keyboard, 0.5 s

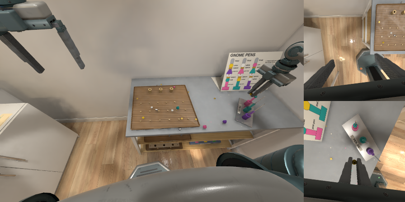R 612 457 417, -1 100 0, 24 0 -97, 14. L -327 209 321, 0 100 0, 98 0 18, 128. Base. Camera 1459, 0 79 62, 100 0 0

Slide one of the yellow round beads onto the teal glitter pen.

R> d56 r10 s13 x2
